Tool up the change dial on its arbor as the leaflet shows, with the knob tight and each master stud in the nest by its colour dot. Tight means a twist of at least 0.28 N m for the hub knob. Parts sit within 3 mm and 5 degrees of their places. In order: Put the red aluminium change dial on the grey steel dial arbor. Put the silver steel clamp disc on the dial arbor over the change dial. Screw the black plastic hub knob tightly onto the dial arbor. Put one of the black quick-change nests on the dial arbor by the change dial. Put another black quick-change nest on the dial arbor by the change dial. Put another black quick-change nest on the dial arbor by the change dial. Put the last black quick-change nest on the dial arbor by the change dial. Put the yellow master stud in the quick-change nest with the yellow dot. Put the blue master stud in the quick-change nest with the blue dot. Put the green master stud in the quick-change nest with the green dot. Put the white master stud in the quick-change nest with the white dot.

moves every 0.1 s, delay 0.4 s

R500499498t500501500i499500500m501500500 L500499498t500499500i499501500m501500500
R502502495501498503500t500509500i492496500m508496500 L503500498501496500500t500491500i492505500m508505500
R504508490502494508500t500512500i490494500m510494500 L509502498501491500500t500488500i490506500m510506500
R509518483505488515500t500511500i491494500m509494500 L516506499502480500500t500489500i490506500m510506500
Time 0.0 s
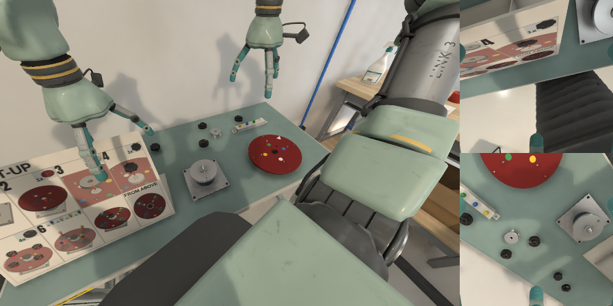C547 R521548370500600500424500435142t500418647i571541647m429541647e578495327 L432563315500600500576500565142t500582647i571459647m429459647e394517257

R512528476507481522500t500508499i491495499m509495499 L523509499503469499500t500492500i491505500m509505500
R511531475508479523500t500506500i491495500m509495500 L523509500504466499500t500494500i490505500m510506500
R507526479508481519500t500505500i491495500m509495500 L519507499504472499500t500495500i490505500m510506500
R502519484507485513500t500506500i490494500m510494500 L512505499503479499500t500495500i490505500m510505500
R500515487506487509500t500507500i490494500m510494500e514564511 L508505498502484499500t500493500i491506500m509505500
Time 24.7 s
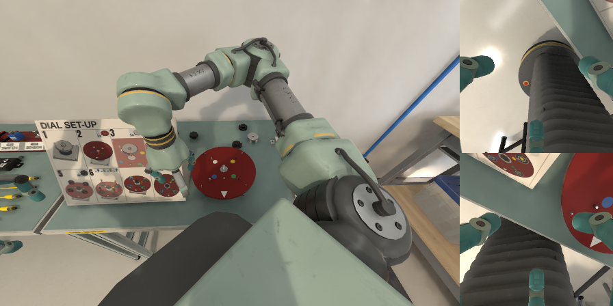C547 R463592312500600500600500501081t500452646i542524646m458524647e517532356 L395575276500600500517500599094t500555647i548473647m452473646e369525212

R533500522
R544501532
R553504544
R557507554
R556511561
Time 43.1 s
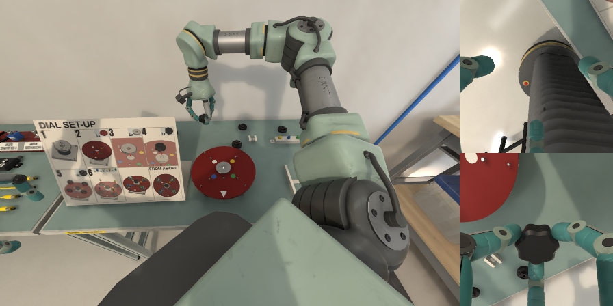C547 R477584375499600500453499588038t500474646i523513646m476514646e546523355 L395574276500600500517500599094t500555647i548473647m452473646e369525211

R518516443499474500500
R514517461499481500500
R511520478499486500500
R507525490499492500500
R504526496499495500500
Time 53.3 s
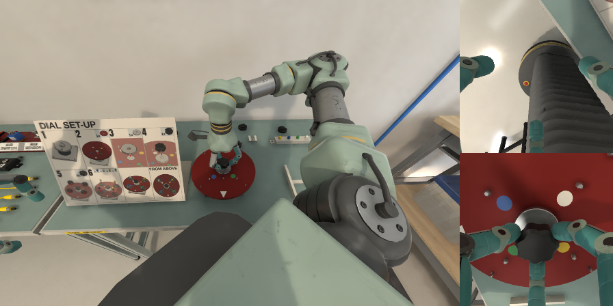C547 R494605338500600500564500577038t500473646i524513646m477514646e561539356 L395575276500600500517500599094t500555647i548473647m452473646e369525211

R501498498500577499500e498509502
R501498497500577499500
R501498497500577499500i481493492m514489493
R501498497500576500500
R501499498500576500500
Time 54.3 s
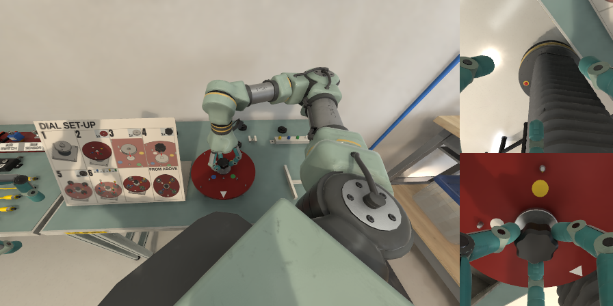C547 R494606338500600500526500404038t500473646i523513646m476513646e561548357 L395575276500600500517500599094t500555647i548473647m452473646e368525211

R500498498500576500500i484492492m516491492
R500498498500576500500
R500498498500573500500
R500498499500553500500
hold
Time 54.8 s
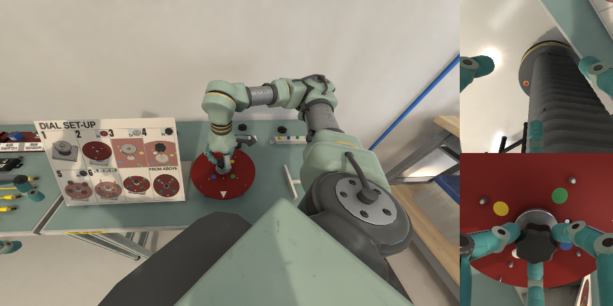C547 R494606338500600500426500432038t500473646i522513646m475513646e561553358 L395575276500600500517500599094t500555647i548473647m452473646e368525211

hold
hold
hold
R501498499500484501500t500510496i488493495m513492495
R501498498500467501500t500503499i496498499m504497499
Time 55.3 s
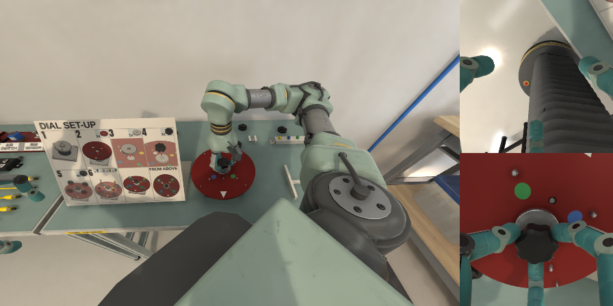C547 R494606338501600500400501503038t500473646i522513646m476514646e560558358 L395575276500600500517500599094t500555647i548473647m452473646e368525211

R501498498500447500500t500499500i501500500m500501500e502487501
R500498499500435500500t500498500i502501500m499502500
R500499499500428500500t500497500i503501500m498502500
R500498499500425500500t500497500i503501500m498502500
R501499499500424500500m499501500
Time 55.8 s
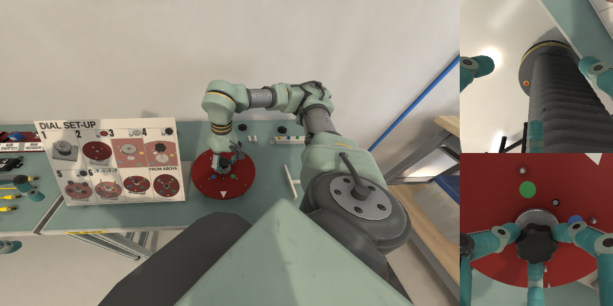C547 R494606338500600500401500484039t500473646i523514646m474513646e560558358 L395575276500600500517500599094t500555647i548473647m452473646e368525211

R501499499500424500500t500498500i503501500
R501499499500424500500m500501500
R500498499500424500500i502501500e499485500
R500499499500423500500t500499500m499501500
R500499499500423500500i501501500
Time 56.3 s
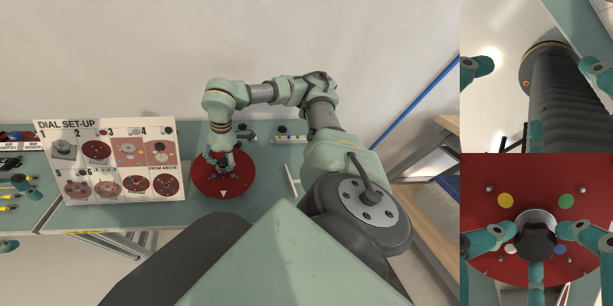C547 R494605338500600500463500407047t500469646i526515646m472515646e561551358 L395574276500600500517500599094t500555647i548473647m452473646e369524211

R500499499500423500500
R501499499500424500500
R501498499500424500500
R501498499500424500500
R500498498500424501500
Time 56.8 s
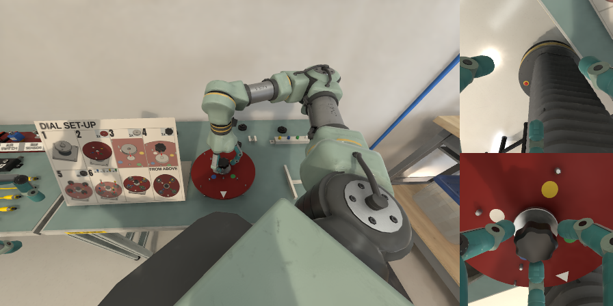C547 R494606338500600500566500425050t500467646i528517646m471517646e561547357 L395575276500600500517500599094t500555647i548473647m452473646e368525212

R500499498500424500500e497487499
R500499499500423500500
R500499499500423500500
R501499499500424500500
R501499499500424500500
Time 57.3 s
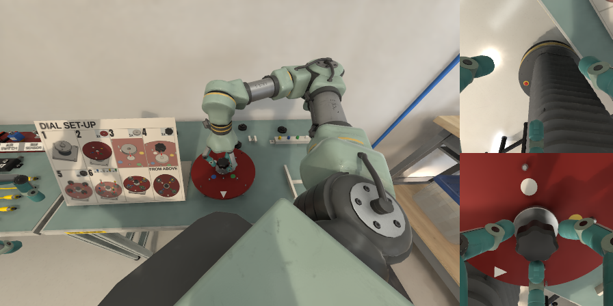C547 R494606338500600500597500523051t500467646i529517646m471517646e561543357 L395575276500600500517500599094t500555647i548473647m452473646e368525212

R501498499500424500500
R500498499500423500500
R500498499500424500500
R500499499500424500500e497489499
R500499499500424500500
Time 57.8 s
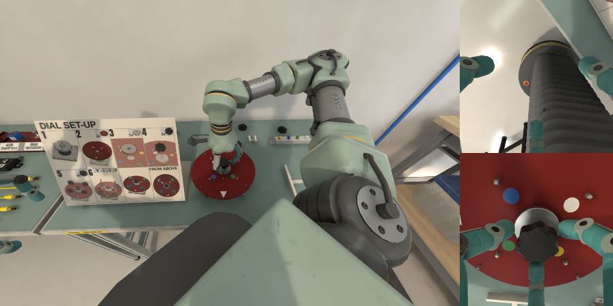C547 R494606338500600500524500597051t500467646i529517646m471517646e561538356 L395575276500600500517500599094t500555647i548473647m452473646e368525211

R500499499500427500500
R501499499500448500500
R501499499500471500500
hold
hold
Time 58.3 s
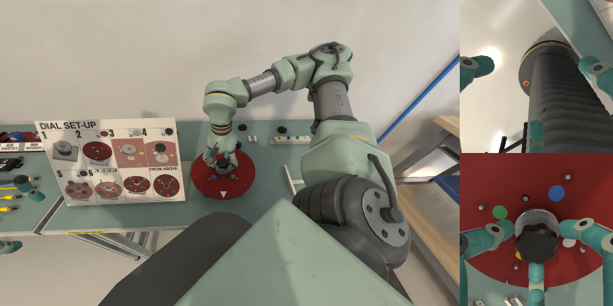C547 R494606338500600500425500566051t500467646i529517646m471517646e560534356 L395575276500600500517500599094t500555647i548473647m452473646e368525212

hold
hold
R500498499500516500500t500508500i493496500m507496500
R500498499500534500500t500511500i490494500m510494500
R500499499500554500500t500511500i490494500m510494500
R501499499500566500500t500500499i498499499m503498498e498506501
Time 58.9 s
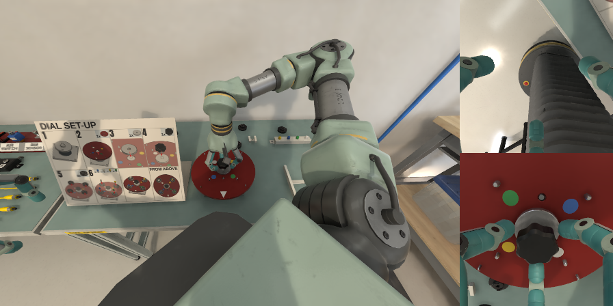C547 R494606338500600500406500535051t500467646i529517646m471517646e560533356 L395575276500600500517500599094t500555647i548473647m452473646e368525212

R501500499500573500500t500505496i492496495m509493494
R501500499500576500500t500511494i485492491m515489491
R501499498500577500500t500513494i483491491m516488491
R501498498500577500500t500512495
R501498498500577500500m515489493
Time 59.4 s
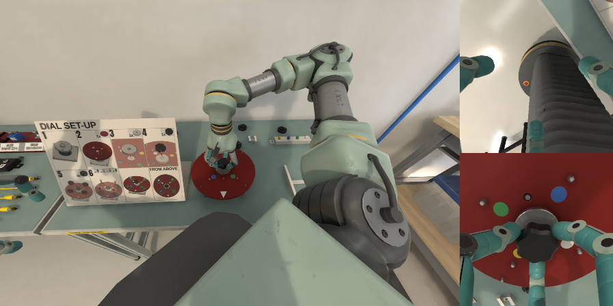C547 R493606338500600500434500575040t500473647i524514648m475515648e560534356 L395575276500600500517500599094t500555647i548473647m452473646e368525211

R501498498500577500500i483492493
R501498498500577500500
R501498498500578500500e497508501
R501498498500578500500
R501498498500577500500
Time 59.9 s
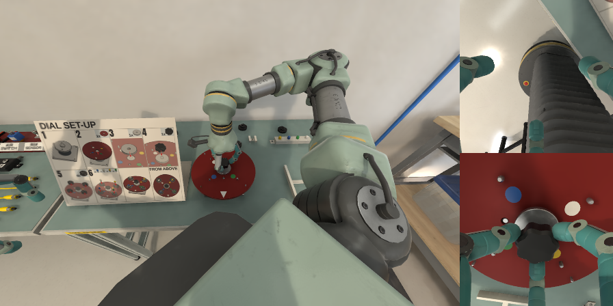C547 R494606338500600500536500593038t500473645i524513645m477514645e561538356 L395575276500600500517500599094t500555647i548473647m452473646e369525211

R501498498500577500500
R501498498500577500500
R501498498500577500500
R501498498500577500500
R500498498500577500500
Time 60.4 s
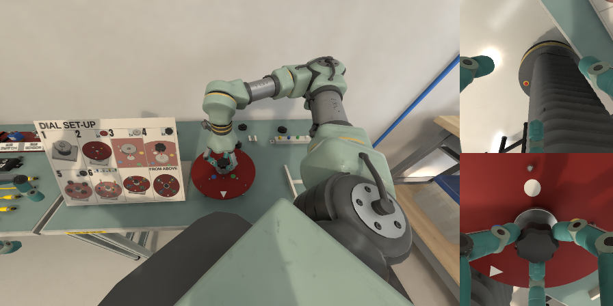C547 R494606338500600500600500509038t500473645i524513646m477514645e561542357 L395575276500600500517500599094t500555647i548473647m452473646e369525211

R500498498500577500500e496509501
R500498498500578500500i483494493m514489493
R501498498500578500500
R501498498500577500500
R500498498500577500500
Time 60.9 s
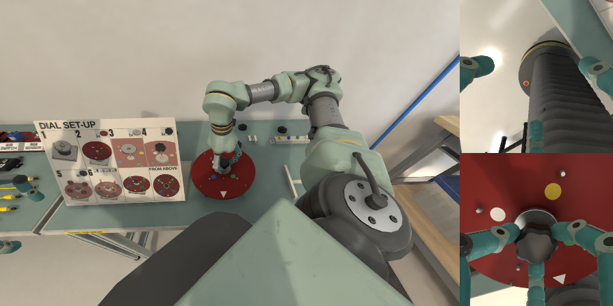C547 R494606338500600500553500415038t500472645i523512645m477513645e561548357 L395575276500600500517500599094t500555647i548473647m452473646e369525211

R500498498500577500500
R500498499500577500500i486493493m516491492
R500498499500577500500
R501498499500573500500
R501498498500553500500
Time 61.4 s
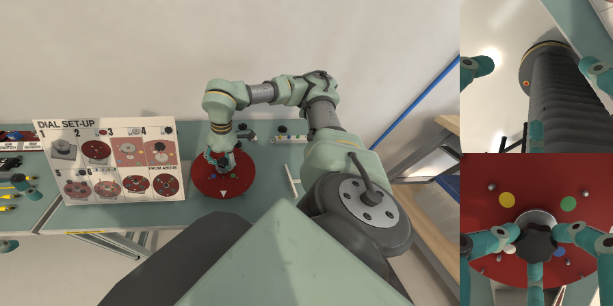C547 R494605338500600500448500414038t500473645i522513645m475512646e561551358 L395573276500600500517500599094t500555647i548473647m452473646e369524211

R501498498500529500500
hold
Ri485491493m516489493
hold
hold
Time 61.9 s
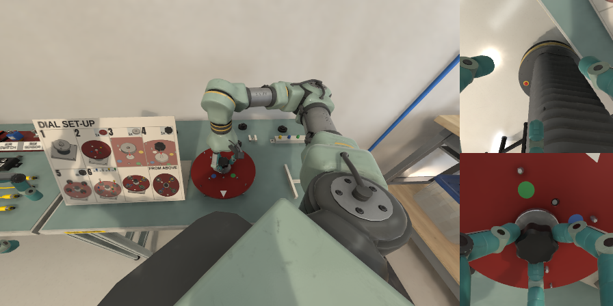C547 R494605338500600500400500501038t500473645i523514645m476513645e560557358 L395574276500600500517500599094t500555647i548473647m452473646e369524211

R501498498500484500500t500506498i492496497m508495497
R501498499500466500500t500501500i499500500m501500500
R501498499500446500500t500498500i502500500m499501500
R500498499500434500500t500497500i503501500m499502500
R500498499500427500500m499501500
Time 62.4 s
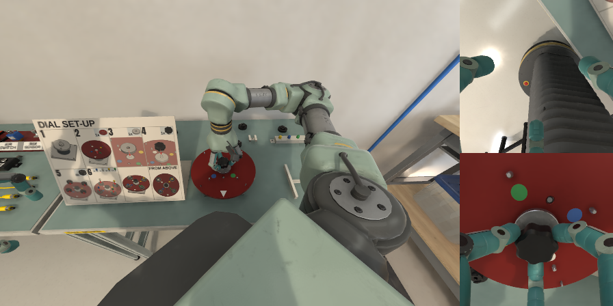C547 R494605338500600500401500510038t500473645i522514645m475513646e560558358 L395574276500600500517500599094t500555647i548473647m452473646e369524211

R500499499500424500500
R500499499500423500500
R500499499500423500500t500499500i502501500m499501500
R500498499500423500500t500499500i503501500
R501498499500423500500
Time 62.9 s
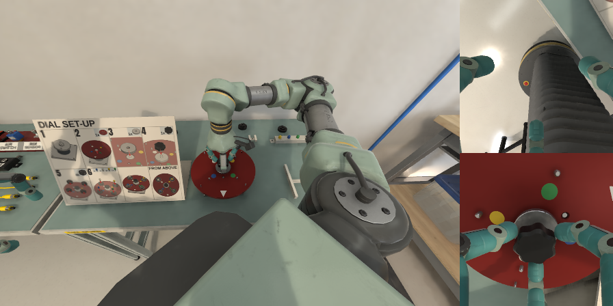C547 R494605338500600500424500435044t500470645i525515646m473515646e560554358 L395574276500600500517500599094t500555647i548473647m452473646e369524211

R501498499500423500500e499484499
R501499499500423500500t500499501i501500501
R500499499500423500500t500498501i501500501m499501500
R500499499500423500500
R500499499500423500500
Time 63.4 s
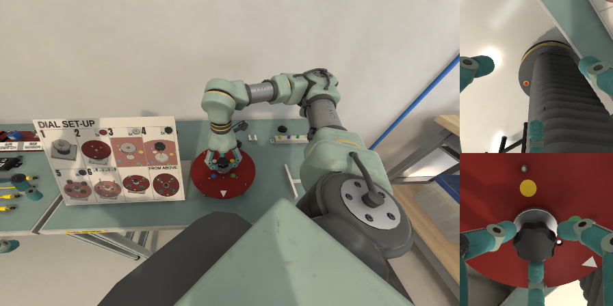C547 R494605338500600500524500403048t500469646i527516646m472516646e561549358 L395574276500600500517500599094t500555647i548473647m452473646e369524211

R500498499500423500500
R501498499500423500500
R501499498500423500500
R501499499500423500500
R500499499500423500500
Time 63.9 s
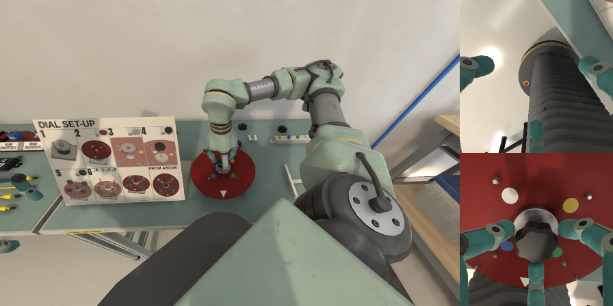C547 R494605338500600500597500478051t500467646i529517647m471517646e561544357 L395574276500600500517500599094t500555647i548473647m452473646e369524211

R500498499500423500500e499488499
R500498499500423500500
R500498499500423500500
R501499499500423500500
R500499499500423500500
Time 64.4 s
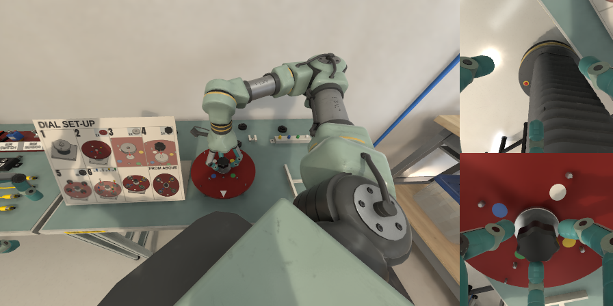C547 R494605338500600500564500577051t500467646i529517647m471517646e561540357 L395574276500600500517500599094t500555647i548473647m452473646e369524212

R501499499500423500500
R500499499500423499500e496488499
R500499499500427499500
R500499499500447500500
R500498499500471500500
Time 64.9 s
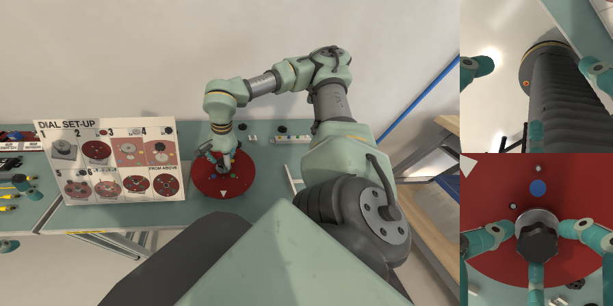C547 R494605338500600500460500592051t500467646i529517647m471517646e561536356 L395574276500600500517500599094t500555647i548473647m452473646e369524212

hold
hold
R501499499
hold
hold
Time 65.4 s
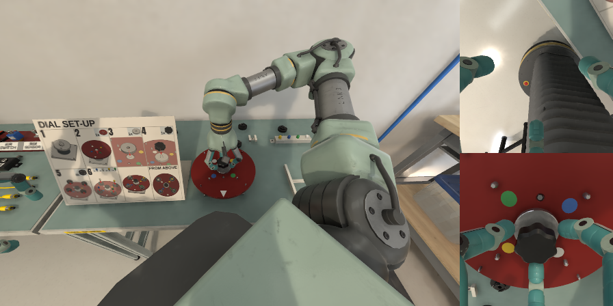C547 R494605338500600500407500536051t500467646i529517647m471517646e560532355 L395574276500600500517500599094t500555647i548473647m452473646e369524212

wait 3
R501500499500516500500t500508500i493496500m507496500
R500500499500533500500t500512500i490494500m510495500
R500499499500553500500t500511500i490494500m510495500
R500499499500566500500t500501499i497499499m502498499
R501499499500573500500t500506496i490495494m509493495e501509502
R501500499500576500500t500512493i482491490m516489491
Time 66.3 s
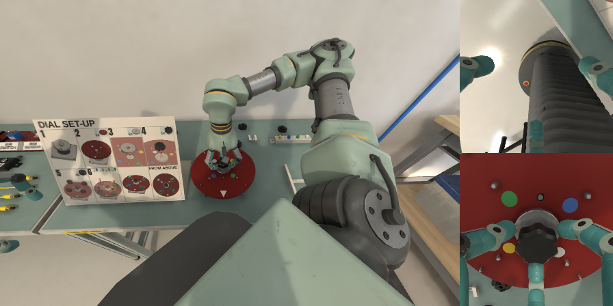C547 R494605338500600500410500543044t500471647i526515647m473515646e560532355 L395574276500600500517500599094t500555647i548473647m452473646e369524212

R501499499500577500500t500514494i481491490m517488491
R501498498500578500500m516489492
R501498498501578500500t500512495i481492492
R501498498501577500500e499508502
R501498498500577500500i481493492
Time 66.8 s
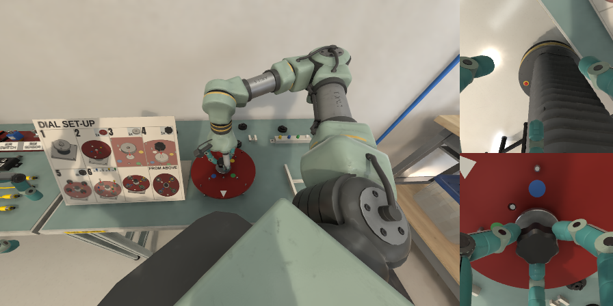C547 R494605338500600500482500598038t500474646i524512646m477514646e561536356 L395574276500600500517500599094t500555647i548473647m452473646e369524211

R502498498500577500500
R502498498500577500500
R502498498500577500500
R502498498500577500500
R501498497500578500500t500513495m515489493
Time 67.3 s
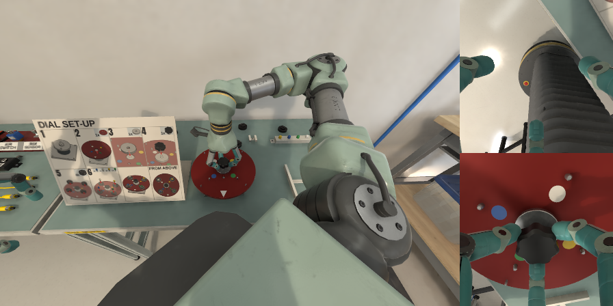C547 R494606338500600500580500560038t500474646i524512646m477514646e561540357 L395574276500600500517500599094t500555647i548473647m452473646e369524211

R501498497500578500500e496508501
R501498497500577500500
R501498497500577500500
R501498497500577500500
R501498497500577500500i481495492
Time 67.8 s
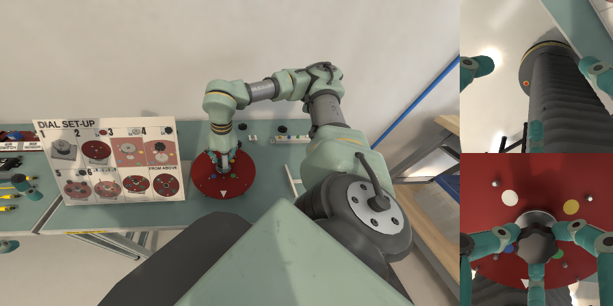C547 R494606338500600500590500456038t500474646i524512646m477514646e561545357 L395574276500600500517500599094t500555647i548473647m452473646e369524211

R500498497500577500500
R500498498500577500500
R500498498499577500500
R500498498500577500500
R500498498500577500500e497511501
